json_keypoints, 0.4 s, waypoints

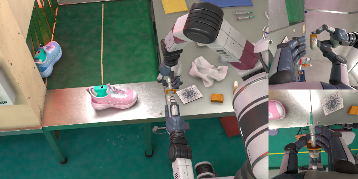R 345 -389 204, 0 0 -100, -100 0 0, 10, tips 0 -15 144, 23 12 146, 0 12 146, -23 12 146. L 347 -287 196, 0 -100 0, 0 0 100, 38, tips 0 28 144, 23 -28 146, 0 -28 146, -23 -28 146. Camera 483 502 1322, 2 -62 -79, -100 5 -6
{"right": {"points": [344.6, -388.8, 323.6, 359.5, -388.9, 203.6, 329.9, -388.9, 203.6], "thumb": [0.0, -15.2, 144.1], "index": [23.0, 12.2, 146.3], "middle": [0.0, 12.1, 146.3], "ring": [-23.0, 12.1, 146.3]}, "left": {"points": [347.2, -167.1, 196.4, 347.3, -287.1, 225.2, 347.5, -287.1, 167.4], "thumb": [0.0, 27.6, 144.1], "index": [23.0, -27.9, 146.4], "middle": [0.0, -27.9, 146.4], "ring": [-23.0, -27.9, 146.4]}}

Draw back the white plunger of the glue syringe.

{"right": {"points": [344.8, -389.0, 323.7, 354.8, -389.0, 203.7, 334.8, -388.7, 203.7], "thumb": [0.0, 10.0, 130.9], "index": [23.0, -1.0, 141.2], "middle": [0.0, -1.0, 140.7], "ring": [-23.0, -0.9, 140.8]}, "left": {"points": [347.4, -187.5, 196.7, 347.5, -307.6, 227.2, 347.7, -307.4, 165.4], "thumb": [0.0, 30.8, 144.9], "index": [23.0, -28.2, 146.5], "middle": [0.0, -28.2, 146.5], "ring": [-23.0, -28.2, 146.5]}}
